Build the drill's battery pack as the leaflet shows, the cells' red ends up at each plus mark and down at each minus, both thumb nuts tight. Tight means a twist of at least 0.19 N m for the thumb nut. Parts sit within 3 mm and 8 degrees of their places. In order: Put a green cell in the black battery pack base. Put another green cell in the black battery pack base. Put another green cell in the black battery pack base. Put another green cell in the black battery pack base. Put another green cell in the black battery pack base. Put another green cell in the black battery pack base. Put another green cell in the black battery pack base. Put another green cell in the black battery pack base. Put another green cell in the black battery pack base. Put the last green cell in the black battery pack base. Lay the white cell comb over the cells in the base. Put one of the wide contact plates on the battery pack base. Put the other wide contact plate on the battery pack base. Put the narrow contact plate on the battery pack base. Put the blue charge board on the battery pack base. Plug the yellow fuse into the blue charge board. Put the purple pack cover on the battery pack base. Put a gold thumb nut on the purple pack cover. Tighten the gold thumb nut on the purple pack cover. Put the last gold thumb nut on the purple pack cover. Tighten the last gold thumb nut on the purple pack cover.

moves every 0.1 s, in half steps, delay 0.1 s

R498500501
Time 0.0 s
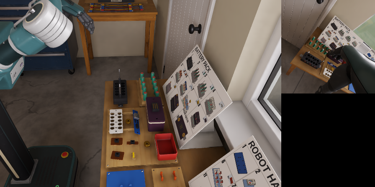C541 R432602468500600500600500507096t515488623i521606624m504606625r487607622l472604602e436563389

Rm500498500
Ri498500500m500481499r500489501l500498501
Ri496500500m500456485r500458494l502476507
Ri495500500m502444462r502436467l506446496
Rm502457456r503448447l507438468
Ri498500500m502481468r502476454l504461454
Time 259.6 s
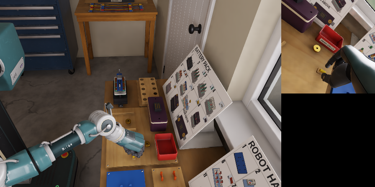C541 R495682370499600501599501510007t515531624i515562626m506543574r490540566l479539560e405632316

R498500501
R496506501
R497510503
R499510503
R499508503
R499508503
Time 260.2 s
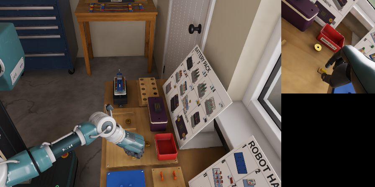C541 R495684370499600500599501510007t515531624i515562626m506543574r490540566l479539560e405633316

R499508503
R498508501
R496506501
R496504501
hold
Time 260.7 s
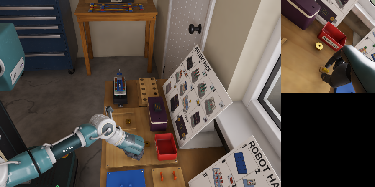C541 R494686370499600501599501510007t515531624i515562626m506543574r490540566l479539560e405633316

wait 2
Rt500505500i501495500
hold
Rt500505500i501494500
Rt500505500i501494500
Rt500504500i501494500
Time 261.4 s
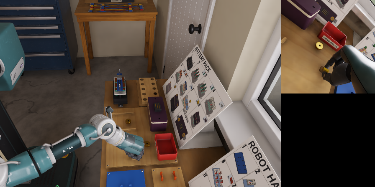C541 R494686370499600501599501510000t515536624i516557626m506543574r490540566l479539560e405633316

Rt500504500i501494499
Rt500502499i500495498
Rt500507497i501491496m500500497r500500498l500500498
Rt500509497i501490496r500500497l501500497
Rt501509497m500500497
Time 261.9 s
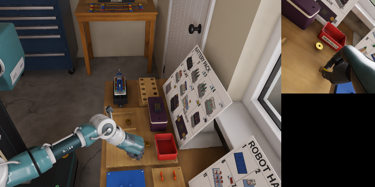C541 R494686370499600501599501510000t515538624i516555626m506544573r490540565l479539559e405633316

Ri502490497m500500497r500500497l501501497
Rm500500497r500500497
R499498503m500500497l500500498
Rm500500497r500500497l500500498
R499496503
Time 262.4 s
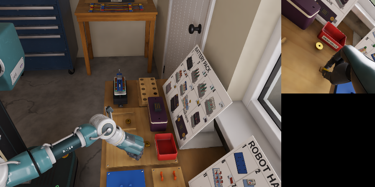C541 R495686370499600500599501510000t515538624i517555626m507544568r490540561l479540555e405633316

R499494503m500500497r500501497l500501498
R499492503
R498490501m500500497r500501498l500501498
R498488501
R498488501m500501498r499501498
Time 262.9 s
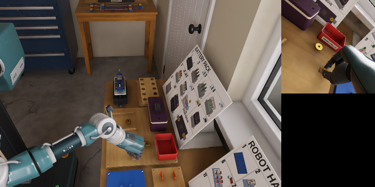C541 R495685370499600500599501510000t515538624i517555626m507544565r491541558l479541552e405633316

R499488503
R499488503
R499488503
R499490503
hold
